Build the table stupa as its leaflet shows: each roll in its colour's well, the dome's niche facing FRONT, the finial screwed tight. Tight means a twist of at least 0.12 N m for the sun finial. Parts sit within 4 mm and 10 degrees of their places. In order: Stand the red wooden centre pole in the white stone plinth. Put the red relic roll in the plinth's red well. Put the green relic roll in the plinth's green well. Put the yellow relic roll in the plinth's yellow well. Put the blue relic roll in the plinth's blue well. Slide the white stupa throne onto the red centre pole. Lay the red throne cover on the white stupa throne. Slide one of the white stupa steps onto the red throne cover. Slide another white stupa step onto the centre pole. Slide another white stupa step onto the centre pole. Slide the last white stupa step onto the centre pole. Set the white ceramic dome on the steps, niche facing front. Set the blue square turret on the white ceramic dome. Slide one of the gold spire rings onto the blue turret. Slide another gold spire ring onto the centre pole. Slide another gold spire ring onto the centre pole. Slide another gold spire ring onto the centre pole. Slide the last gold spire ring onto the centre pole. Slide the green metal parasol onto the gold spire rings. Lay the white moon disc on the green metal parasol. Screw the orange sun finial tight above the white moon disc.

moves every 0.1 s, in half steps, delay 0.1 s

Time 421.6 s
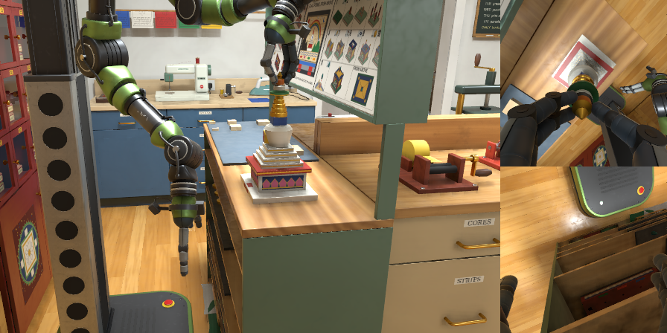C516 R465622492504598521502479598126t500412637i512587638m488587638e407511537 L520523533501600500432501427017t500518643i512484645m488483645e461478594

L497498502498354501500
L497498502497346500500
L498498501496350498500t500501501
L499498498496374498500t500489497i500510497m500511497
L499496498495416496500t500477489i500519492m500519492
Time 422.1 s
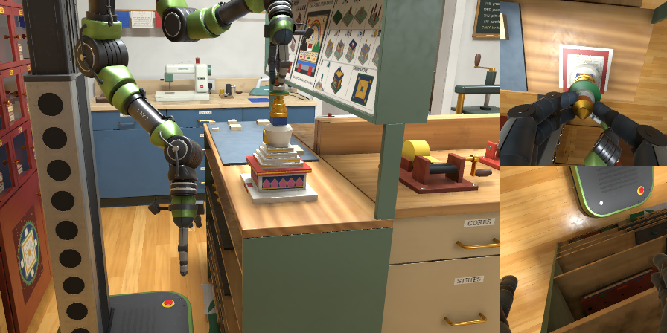C516 R465622492504598521502479598126t500412637i512587638m488587638e407511537 L520523533499600501527501404018t500519643i512484645m488484645e450490599

L497496500498494497500t500473486i500521490m500521490
L496496501499570498500t500474486i500522490m500521490
L496496501502622499500m500521491
L496496501500644500500t500475487
L498496501497652500500
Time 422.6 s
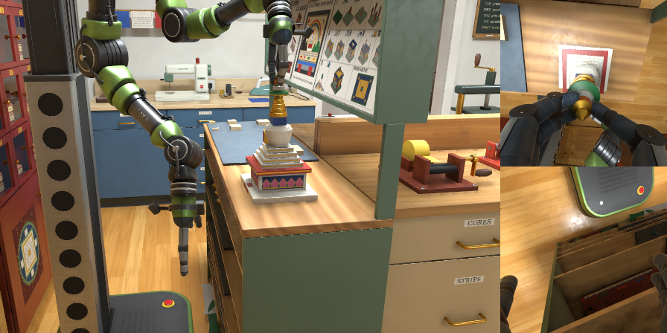C516 R465622492504598521502479598126t500412637i512587638m488587638e407511537 L520524533500600502506502400013t500516642i512486645m488487645e450491599

L497496500496650501500t500480491i500517493m500516493
L497496500497624502500t500493497i500506498m500505498
L496496501498584501500t500501500i500499500m500499500
L497496500498504501500t500501500
L498498501500428500500
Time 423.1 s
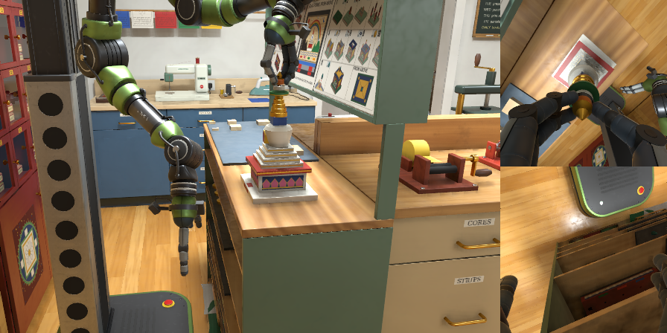C516 R465622492504598521502479598126t500412637i512587638m488587638e407511537 L520524533501600500429501430015t500517643i512485645m488485645e461478594

L498498501500374500500
L497498502497354500500
L496498501497348500500
L498498501496352498500t500500501i500501500
L500498500496376498500t500488497i500510497m500510497
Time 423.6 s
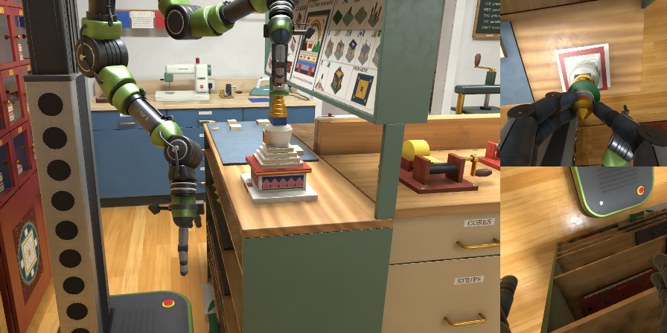C516 R465621492504598521502479598126t500412637i512587638m488587638e407511537 L520523533500600501507501400018t500519643i512484645m488484645e452488599

L500498500498416497500t500477489i500519492m500519492
L497498500499496498500t500473486i500521490m500522490
L496498501502572499500t500474486i500522490m500522490
L496496501502624499500
L497496502499646498500i500522490
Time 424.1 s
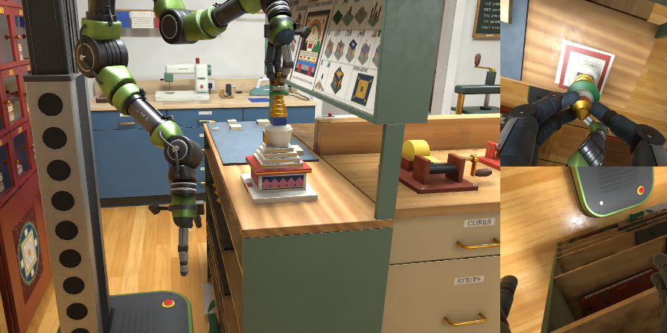C516 R465622492504598521502479598126t500412637i512587638m488587638e407511537 L520524533500600501535501406013t500516642i512486645m488486645e448492599

L497496502497652500500
L497496502498650501500t500481491i500517493m500517493
L496496501497624502500t500493497i500506498m500506498
L496496501497584502500t500501500i500499500m500499500
L497496502498512501500t500501500i500499500m500499500
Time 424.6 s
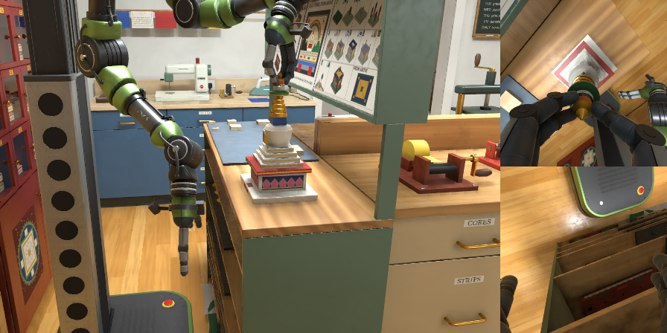C516 R465622492504598521502479598126t500412637i512587638m488587638e407511537 L520523533501600500432501426014t500517643i512486645m488486645e460480595

L498496501500444500500m500499500
L498498501500396500500
L497498502498376501500
L497498502498370501500
L497498500497378500500m500502499
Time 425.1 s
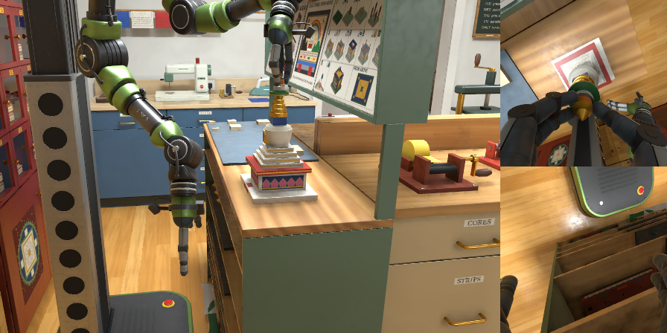C516 R465622492504598521502479598126t500412637i512587638m488587638e406511537 L520523533500600501474501403018t500519643i512485645m488483645e456485597

L497498500497412500500
Lm500502499
Lt500498499i500501499m500503499
hold
hold
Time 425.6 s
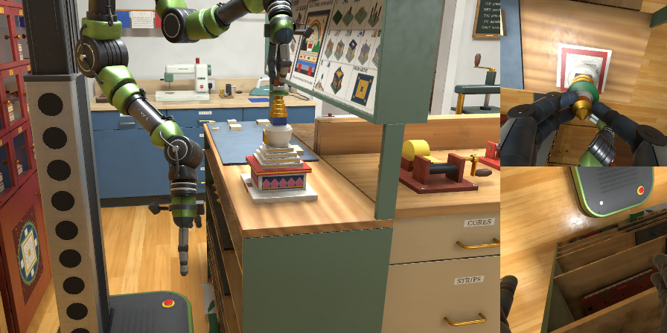C516 R465622492504598521502479598126t500412637i512587638m488587638e407511537 L520523533500600500522500402017t500518643i512484645m488483645e450491600

hold
Lt500494499i500505499m500506498
L496500501500508500500t500483493i500514495m500515494
L494500499500538500500t500474487i500522491m500522490
L494500499502570499500
L496498501502594499500i500521491m500522491
L497498502500604500500
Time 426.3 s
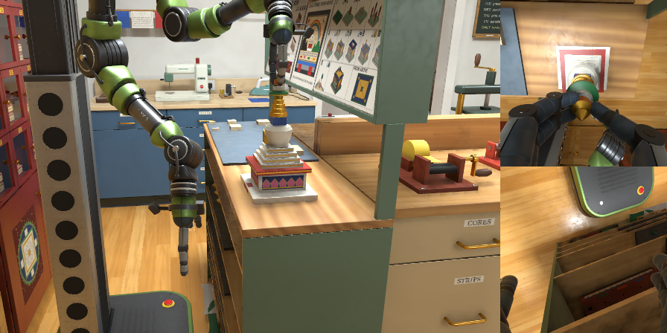C516 R465622492504598521502479598126t500412637i512587638m488587638e407511537 L520524532500600500504500400013t500516642i512486645m488485645e451489599

L497498502498608501500
L497498502498606501500t500481491i500516493m500516493
L496498501498592501500t500493498i500506498m500506498
L496498501498566501500t500501500i500499500m500499500
L497498502498498501500
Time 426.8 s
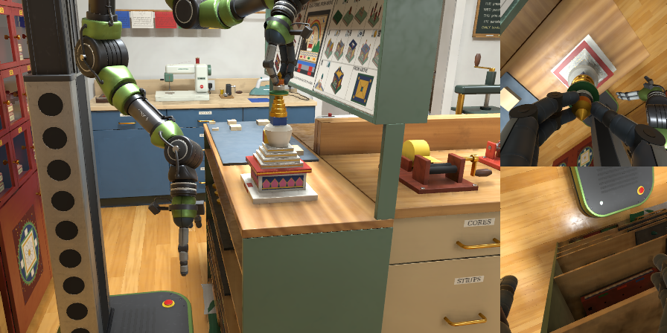C516 R465622492504598521502479598126t500412637i512587638m488587638e407511537 L520524533501600500435501424013t500516642i512486645m488485645e460480595

L498498501500426500500
L500498503500374500500
L497498502497354500500
L497498502497348500500
L498498501496352498500t500501501m500501500
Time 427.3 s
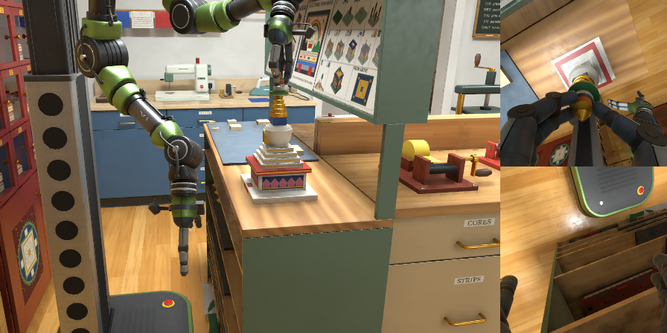C516 R465622492504598521502479598126t500412637i512587638m488587638e407511537 L520524533500600501464501407017t500518643i512485645m488483645e455486598

L499496498496376498500t500489497i500510497m500510497
L499496498498416497500t500477490i500518493m500519493
L497496500499494498500t500474487i500521491m500522491
L496498501500570497500t500474486i500522490m500522490
L496498501499624498500
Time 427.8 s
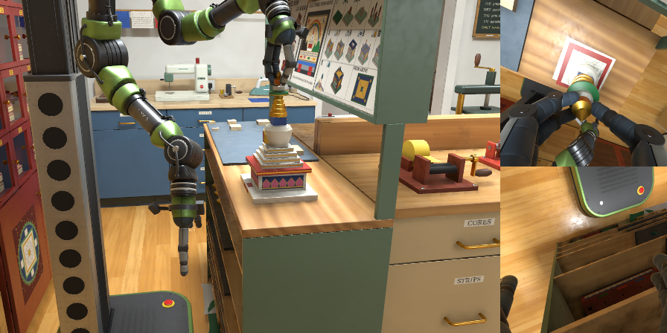C516 R465622492504598521502479598126t500412637i512587638m488587638e407511537 L520524532500600500547500412013t500516643i512486645m488485645e447492599

L496498501499646498500
L497496502498652501500t500475487
L496496501498648501500t500480491i500517494m500517494
L496496501498624501500t500493497i500506498m500506498
L496496501498584501500t500501500i500499500m500499500
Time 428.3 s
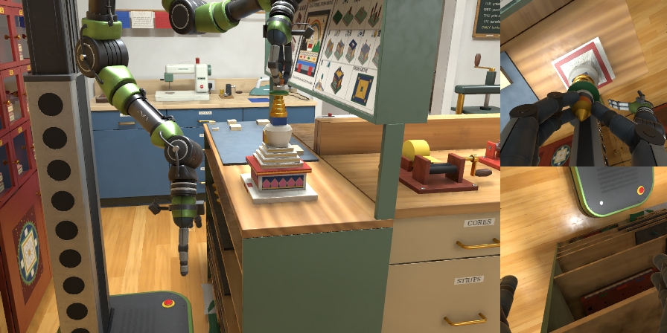C516 R465622492504598521502479598126t500412637i512587638m488587638e407511537 L520524533501600501463501407013t500516642i512487645m488486645e457483596

L496496501498504501500t500501500m500499500
L498498501498428501500
L498498501498376501500
L497498502498354501500
L496496501497348500500
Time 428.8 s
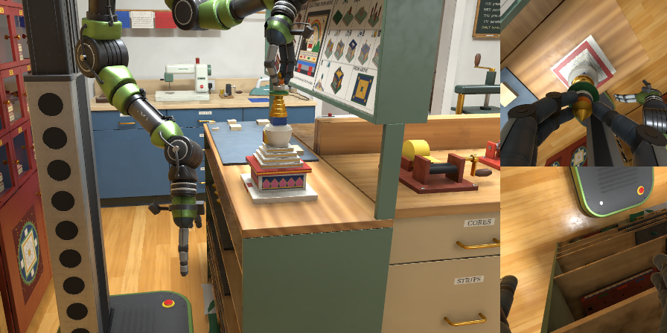C516 R465622492504598521502479598126t500412637i512587638m488587638e406511537 L520523533501600501454501411017t500518643i512485645m488483646e458483596

L497496500497352500500t500500501m500502500
L499496498498376497500t500488496i500510497m500511496
L499496498498418497500t500476489i500519492m500520492
L497498500498496497500t500473486i500522491m500523490
L496498501500572497500t500474486i500522490m500523490
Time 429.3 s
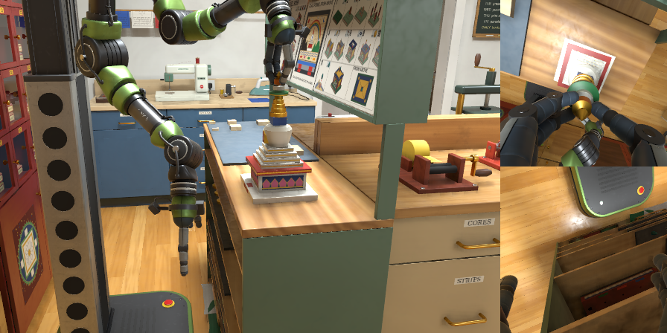C516 R465622492504598521502479598126t500412637i512587638m488587638e407511537 L520523533499600500542500409015t500517643i512486645m488484646e447492599

L497498502502624499500i500522490
L497498502500646500500
L497498502498652501500t500475487
L496496501498648501500t500481491i500516493m500517493
L494496502498624501500t500493497i500506498m500506498
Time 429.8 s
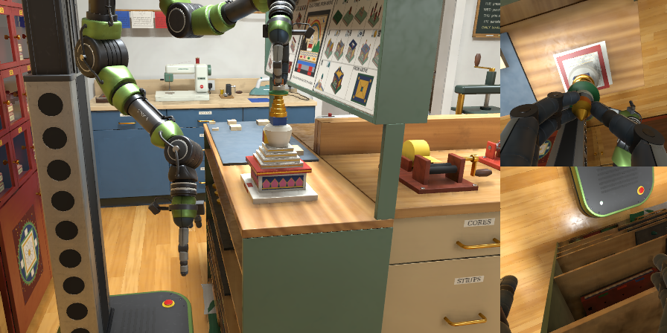C516 R465622492504598521502479598126t500412637i512587638m488587638e407511537 L520524533501600501473502404012t500516643i512487645m488485645e455486598

L494498502498586501500t500501500i500499500m500499500
L497498502498514501500t500502500i500498500m500498500
L498498501498446501500
L498498501498400501500
L497498502498382501500
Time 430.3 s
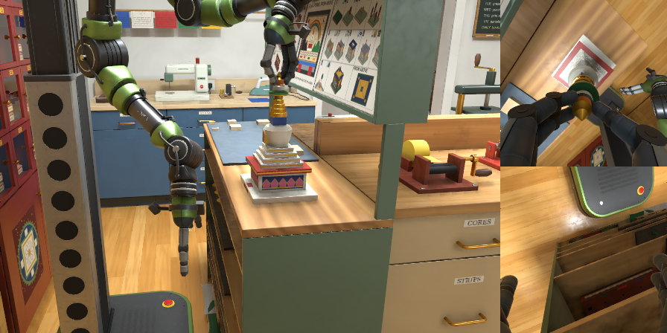C516 R465622492504598521502479598126t500412637i512587638m488587638e407511537 L520523532501600500434501424018t500518643i512485645m488483646e460480595

L497498502498378501500
L498500501497384500500
L498500501497416500500t500499500
L497498500
L497498500499484498500
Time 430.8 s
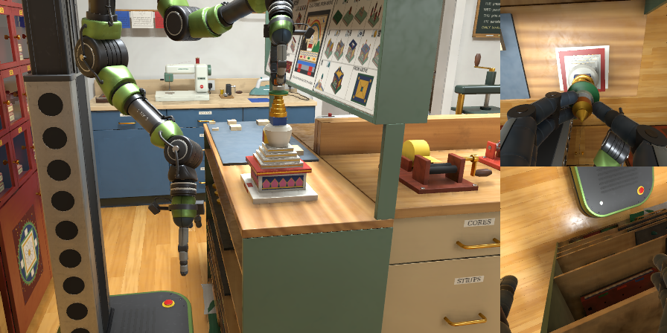C516 R465622492504598521502479598126t500412637i512587638m488587638e407511537 L520524533500600500510500400018t500519643i512484645m488482646e451490599

Lt500498499m500502499
hold
hold
L496498501500502500500t500494499i500506499m500507498
L494498502500512500500t500483493i500515494m500516494
L495498504502552499500t500474487i500522490m500523490
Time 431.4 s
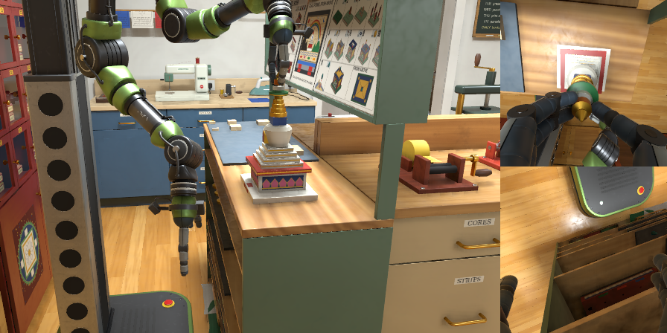C516 R465622492504598521502479598126t500412637i512587638m488587638e407511537 L520524532500600500517499401017t500517643i512485645m488482645e450491600

L495498504502598499500
L497496502500634500500t500475487i500520491m500523490
L498496501500644500500t500481491i500515494m500518493
L497496502498622501500t500493497i500505498m500506498
L497494502498582501500t500501500i500499500m500499500
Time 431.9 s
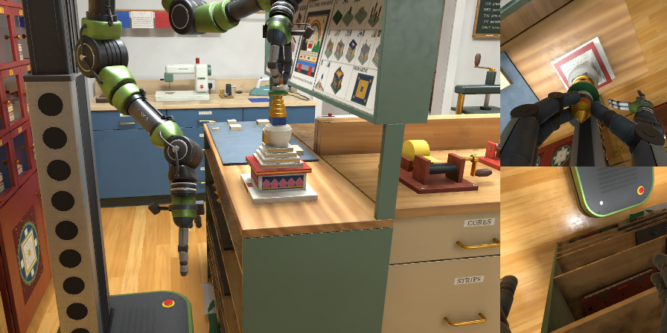C516 R465622492504598521502479598126t500412637i512587638m488587638e407511537 L520524533501600501453501412012t500515642i512488644m488484645e457483596

L497496502498504501500t500501500i500499500m500499500
L498496501498428501500
L498498501498376501500
L497498502498354501500
L497498502497348500500
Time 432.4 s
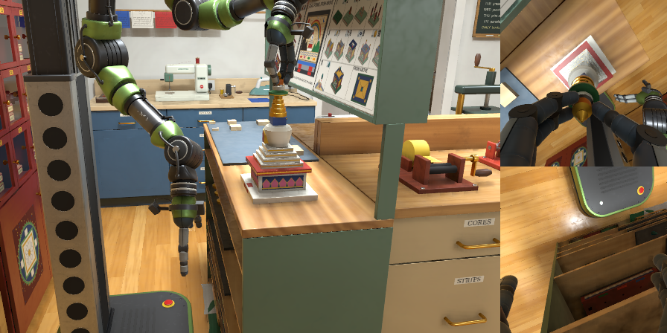C516 R465622492504598521502479598126t500412637i512587638m488587638e406511537 L520523533501600501454501411017t500518643i512486645m488482646e458483597

L498498501497352500500t500500501m500502500
L499498498496376498500t500488496i500509497m500511496
L499498498498418497500t500477489i500518492m500520492
L497498500500496497500t500474486i500520491m500523490
L496498501502572499500t500475487i500521491m500524490
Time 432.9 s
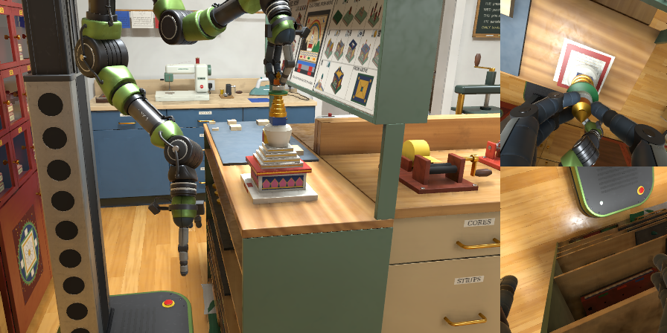C516 R465622492504598521502479598126t500412637i512587638m488587638e407511537 L520524533500600500546500411013t500516643i512488644m488483645e447492600

L496496501502624499500
L496496501500646500500i500519492
L496496501497652500500i500519491
L496496501497648502500t500481491i500514494m500518493
L496496501497624502500t500493497i500505498m500506498
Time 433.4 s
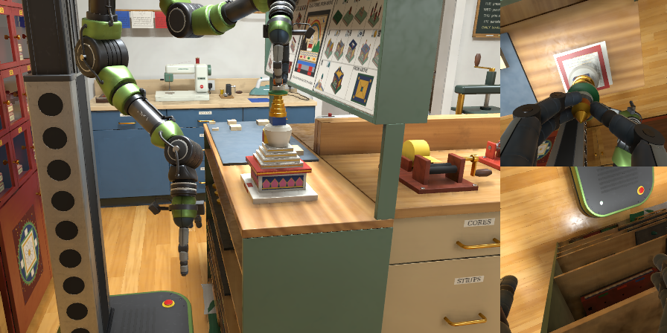C516 R465622492504598521502479598126t500412637i512587638m488587638e407511537 L520524533501600502473502404011t500515642i512489644m488484645e455486597

L496496501498584501500t500501500i500499500m500499500
L497498502498504501500t500501500i500498500m500498500
L497498502500428500500
L498498504498376501500
L497498502498354501500
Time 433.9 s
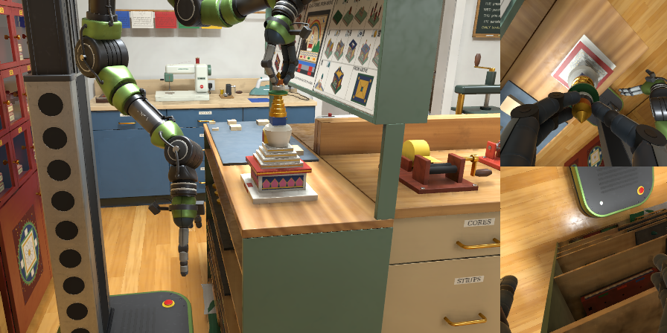C516 R465622492504598521502479598126t500412637i512587638m488587638e407511537 L520523532501600500432501427016t500518643i512487645m488481646e460480595

L497498502497348500500
L497498500497350500500t500506503i500496502m500502501
L499498498496376498500t500500501i500500501m500502500
L499498498498416497500t500487495i500510496m500512496
L497498500499496496500t500473487i500521491m500521491
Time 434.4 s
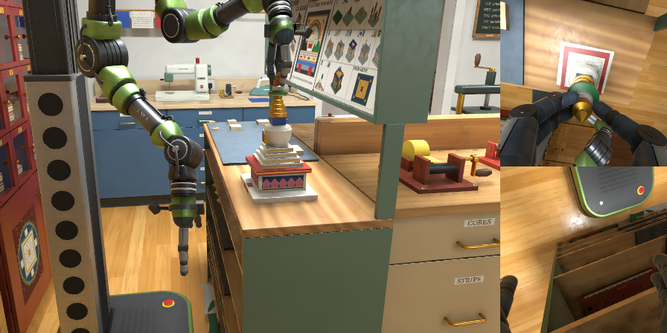C516 R465621492504598521502479598126t500412637i512587638m488587638e407511537 L520524533499600501527501404020t500520644i512486646m488481646e448492599

L496498501500570497500t500473486i500522490m500523490
L497496502502624499500t500477488i500519491
L497496502500646500500t500482492i500514494m500517493
L497496502498652501500
L496496501498648501500t500486494i500511496m500514495
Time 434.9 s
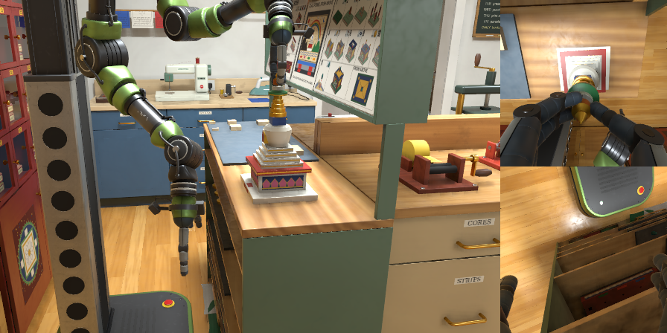C516 R465622492504598521502479598126t500412637i512587638m488587638e407511537 L520524533501600502495502400012t500515642i512490644m488483645e452488599

L494496502497624502500t500495499i500504499m500505499
L494496502497586502500t500501500i500499500m500499500
L497496502498516501500t500502500i500498500m500498500
L497498502500450500500i500499499
L497498502500406500500
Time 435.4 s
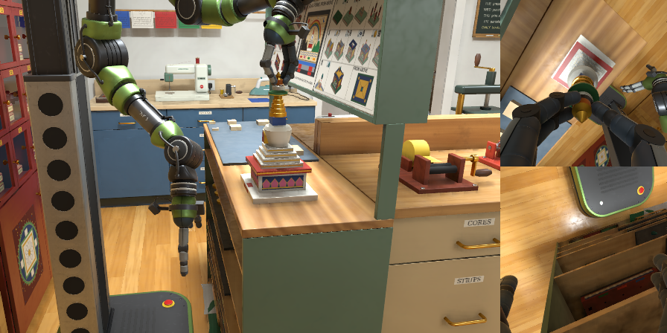C516 R465622492504598521502479598126t500412637i512587638m488587638e407511537 L520523532501600500427500432016t500518643i512488645m488482646e461478594

L497498502498388501500
L497498502498382501500t500499499
L498498501497388500500
L498498501499420498500
L497498500
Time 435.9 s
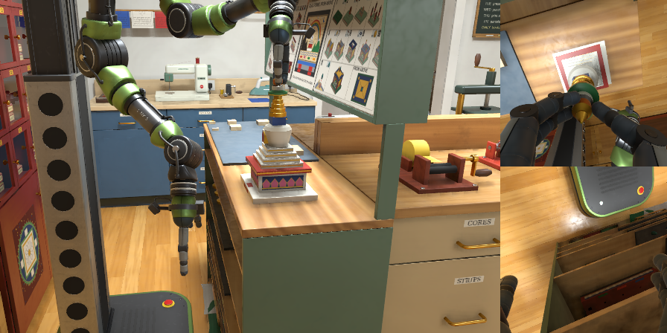C516 R465621492504598521502479598126t500412637i512587638m488587638e407511537 L520523533500600500485500401017t500518643i512487644m488481646e453488599

L497498500499484498500
hold
Lm500502499
hold
L494498502500502500500t500502503i500498502m500499500
L490500503500504500500m500498501
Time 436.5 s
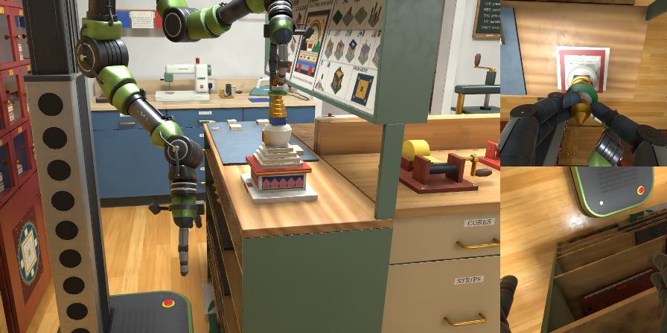C516 R465622492504598521502479598126t500412637i512587638m488587638e407511537 L520523532500600500512499401017t500518642i512488644m488480646e450490600

L490500503500528500500t500501503
L492500503502572499500t500498501i500498501
L498498501502612499500t500496499i500503499m500504499
L501498502500634500500t500485493i500513495m500513496
L503496500498626501500t500493497i500507498m500506498
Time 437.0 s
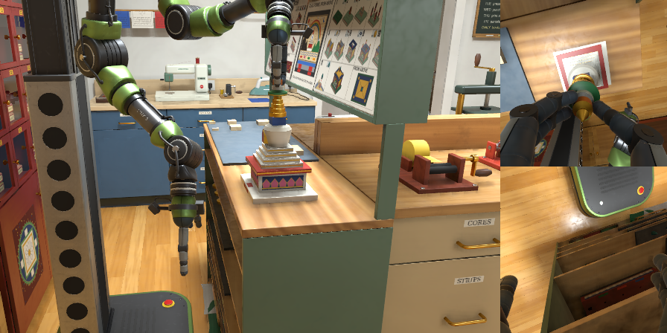C516 R465621492504598521502479598126t500412637i512587638m488587638e407511537 L519524533501600500488501401021t500519646i512484647m488478646e454487598

L498494501498602501500t500503501i500498501m500497501
L497494502498542501500t500506502i500494501m500493501
L497496502500464500500t500506501i500494501m500494501
L498498504500398500500i500494500
L498498501498362501500i500496500m500501500
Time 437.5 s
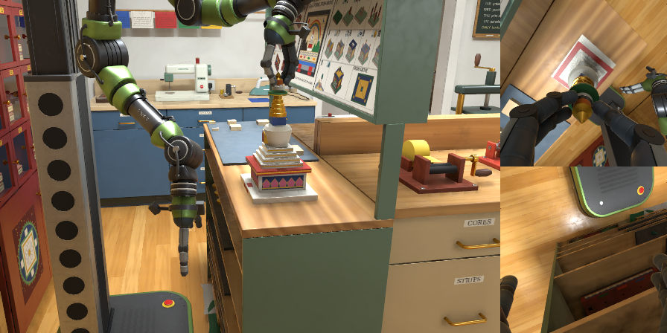C516 R465622492504598521502479598126t500412637i512587638m488587638e407511537 L520523532501600500428500430021t500520645i512484646m488479646e461479594

L498498501497350500500i500497500
L497498500497348500500
L499498498496362498500t500495500i500505500m500504500
L498496497496392498500i500505500m500504500
L497498500498456497500i500505500m500504500
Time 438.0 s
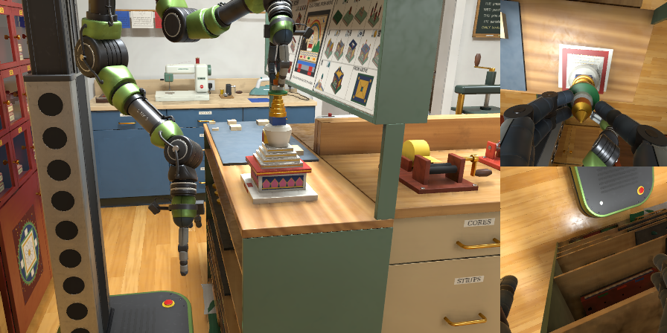C516 R465621492504598521502479598126t500412637i512587638m488587638e407511537 L520524533499600501528501404026t500522645i512480647m488479646e449491599

L496498501500536497500t500496500m500501500
L497498502502602499500t500495498i500505498m500504499
L498498501500638500500t500488495i500510496m500509497
L498498501500650500500t500483492i500514494m500514495
L496498501498654501500i500512495
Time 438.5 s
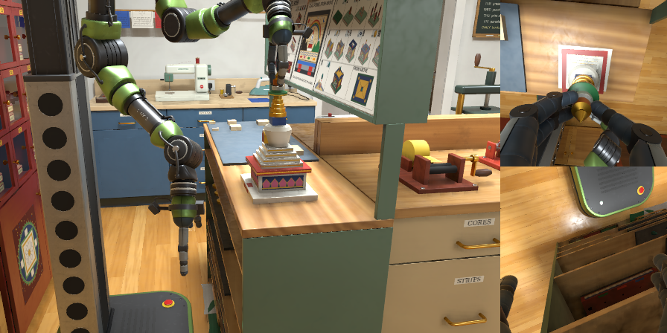C516 R465622492504598521502479598126t500412637i512587638m488587638e407511537 L520524533500600501506501400015t500516645i512486646m488482646e451490599

L496496501498638501500t500492497i500505498m500507498
L494494502497610502500t500501501i500499501m500500501
L497496502498546501500t500503501i500497501m500498501
L498496504498464501500t500503500i500496500m500497500
L498498504500398500500t500503500m500497500
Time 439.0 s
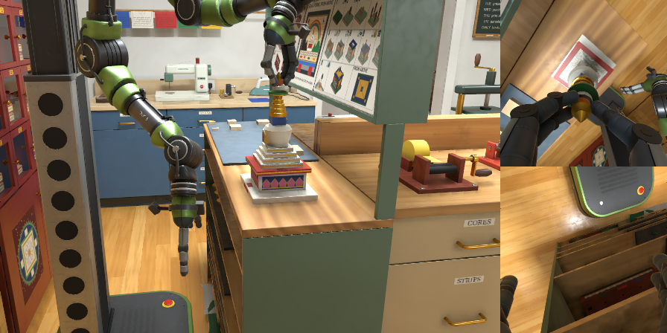C516 R465622492504598521502479598126t500412637i512587638m488587638e407511537 L520524532501600500427501431017t500517645i512485646m488481647e461478594

L498498504498362501500
L497496502498350501500t500501500m500500499
L497496500497348500500t500501500i500498501m500501500
L499496498496364498500t500496500i500503501m500505500
L498498497498392497500i500503501m500504501
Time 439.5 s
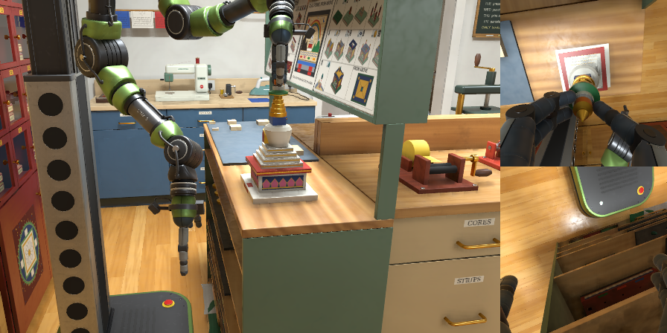C516 R465621492504598521502479598126t500412637i512587638m488587638e407511537 L520523533500600501508501400022t500520645i512482646m488479646e451489599

L497498500499456498500m500505500
L496500501499536498500t500497499i500503499m500503499
L497498502502602499500t500489495i500509496m500511496
L497500502500638500500t500482491i500515493m500515493
L497498500500650500500t500484493i500513495m500513495
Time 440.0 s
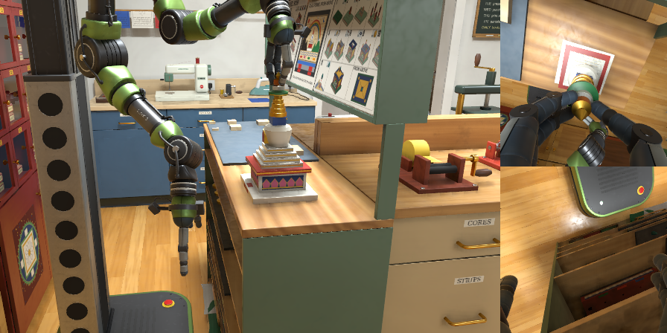C516 R465622492504598521502479598126t500412637i512587638m488587638e407511537 L520523533500600500535500406017t500517645i512484647m488482647e449491600

L496496501498654501500t500484493i500513495m500514495
L496496501498638501500t500492497i500507498m500507498
L496494501497610502500t500501500i500500501m500500501
L496496501497554502500t500502500i500498500m500499500
L497496502498486501500t500503500i500497500m500497500
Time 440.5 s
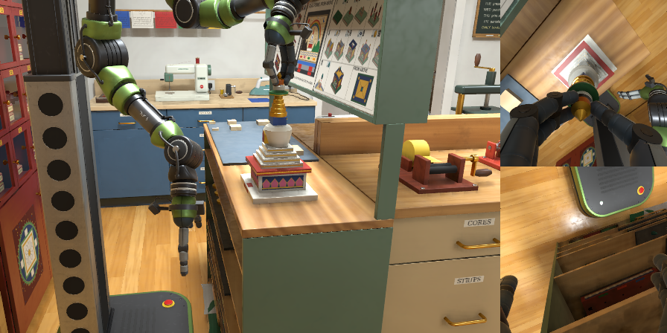C516 R465622492504598521502479598126t500412637i512587638m488587638e407511537 L520524533501600500433501426015t500516644i512485646m488483646e460479594

L497498502500430500500
L497498502500400500500
L497498502498390501500
L497498502497390500500
L498498501497408500500t500501501i500498500
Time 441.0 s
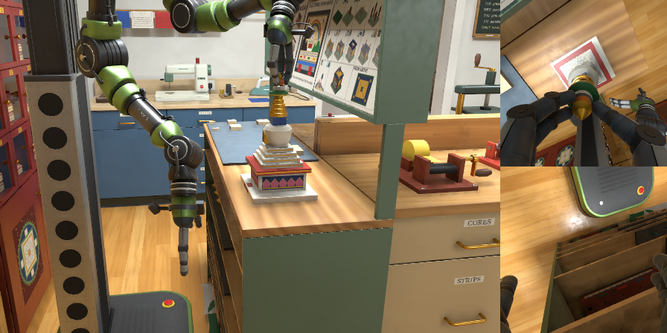C516 R465622492504598521502479598126t500412637i512587638m488587638e407511537 L520523533500600501466501406021t500519644i512482646m488480647e456485597

L497498500497442500500t500502501m500499500
Li500498500
Li500498500
L497500502t500502500
hold
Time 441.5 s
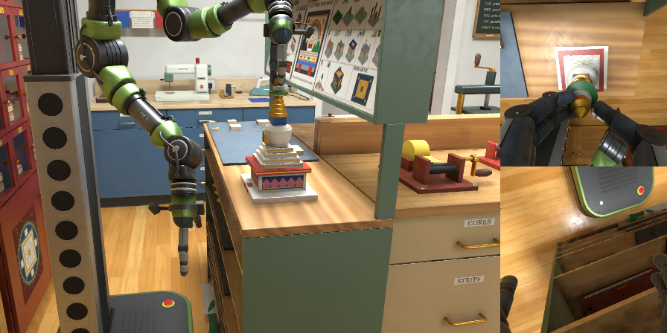C516 R465622492504598521502479598126t500412637i512587638m488587638e407511537 L520523532500600499507499400024t500521645i512480646m488479647e451490599

hold
hold
L495500504502502499500t500496500i500504500m500505500
L496500505502512499500
L496500505502548499500i500504500m500505500
L498500504500588500500t500496500i500504500m500503500
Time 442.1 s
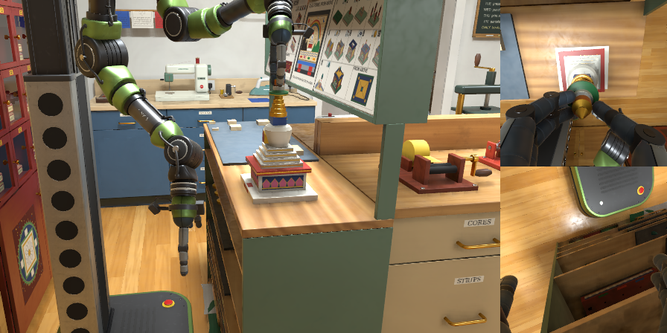C516 R465622492504598521502479598126t500412637i512587638m488587638e407511537 L520524533501600500503500400020t500519645i512482646m488483647e451490600

L498498501500618500500t500493498i500505498m500506498
L497498500500626500500t500491497i500507498m500507498
L497496500498610501500t500498499i500501499m500502499
L496496498500576503500t500502500i500498500m500498500
L497496500498500501500t500504500i500496500m500497500
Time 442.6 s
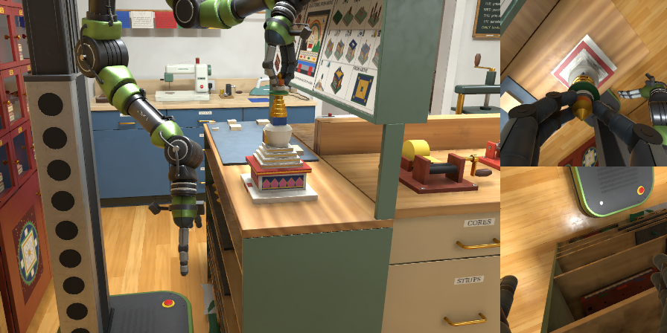C516 R465622492504598521502479598126t500412637i512587638m488587638e407511537 L520524533501600500432501427016t500518645i512484646m488484646e460480595

L497496500500428500500t500504500i500496500m500496500
L497498502500376500500
L497498502498354501500t500501500
L497498502497348500500m500498500
L498496501496352498500t500497500i500503500m500504500
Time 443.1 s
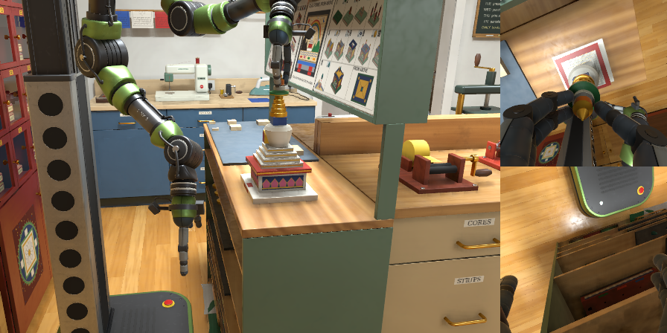C516 R465622492504598521502479598126t500412637i512587638m488587638e406511537 L520524533500600501474501403024t500522645i512480646m488481646e455486598

L500496500498376497500
L499498498498418497500t500497500i500504500
L497498500499496498500t500496500i500504500m500503500
L496500501500572500500t500495498i500503499m500504498
L497498502502624499500t500486494i500511496m500512495
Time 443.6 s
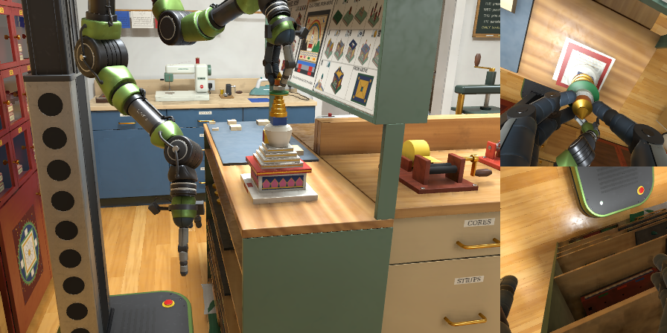C516 R465622492504598521502479598126t500412637i512587638m488587638e407511537 L520524532500600500547500412018t500519645i512483646m488484647e447493600

L498498501500646500500t500478489i500518492m500518492
L498498501497652500500t500477488i500519492m500519492
L497496500498650501500t500483493i500513495m500514495
L496496501497626502500t500495499i500504499m500504499
L496494501497586502500t500502500i500499500m500499500
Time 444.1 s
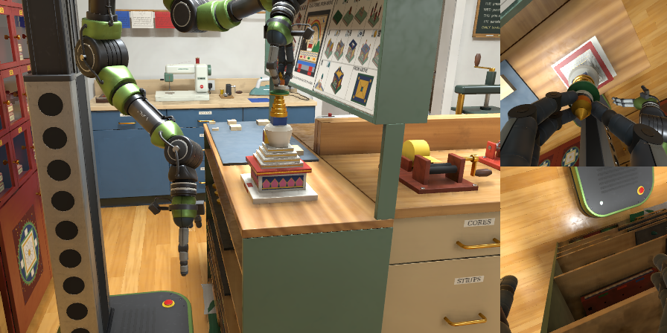C516 R465622492504598521502479598126t500412637i512587638m488587638e407511537 L520524533501600501445502416013t500516643i512484645m488486645e457483596

L496496501498506501500t500503500i500497500m500497500
L498498501500430500500m500497500
L497498502500376500500
L497498502498354501500t500501500i500499500
L496498501497348500500
